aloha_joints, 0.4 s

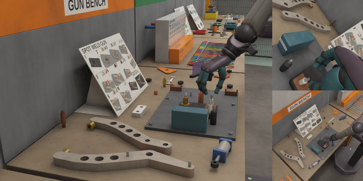R joints -98 63 -32 117 19 -20 39, 285 384 117, 7 1 -100, 86 51 6, 30, tips 15 24 124, 24 69 125, 6 69 125, -10 41 66, -21 39 60. Torso joints 901. Base. Camera 192 1497 487, 31 -90 -32, -95 -32 -1
[-1.718, 1.101, -0.556, 2.043, 0.328, -0.347, 0.674, 0.31, 0.015, 0.024, 0.124, 0.024, 0.069, 0.125, 0.006, 0.069, 0.125, -0.010, 0.041, 0.066, -0.021, 0.039, 0.060, 0.901, 0.000, 0.000, 0.000]

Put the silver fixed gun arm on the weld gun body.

[-1.720, 1.103, -0.557, 2.039, 0.330, -0.342, 0.674, 0.31, 0.015, 0.024, 0.124, 0.024, 0.068, 0.125, 0.006, 0.069, 0.125, -0.010, 0.041, 0.065, -0.021, 0.039, 0.059, 0.901, -0.010, 0.044, 0.000]
